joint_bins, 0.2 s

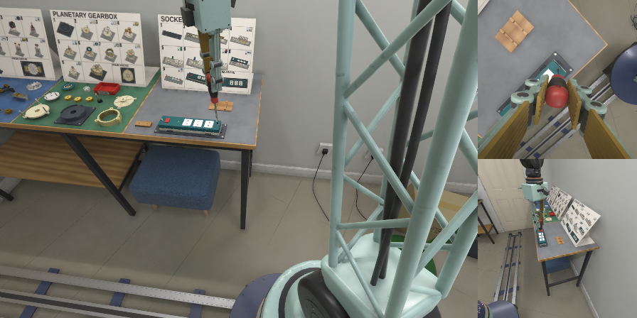R joints -5 18 108 0 54 -96, 678 61 215, 0 0 -100, -98 -20 0, 31. Torso joints 18. Base. Camera 52 186 591, 61 -20 -77, -32 -95 0

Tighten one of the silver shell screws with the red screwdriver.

128 128 128 128 128 189 32 128 128 128 128
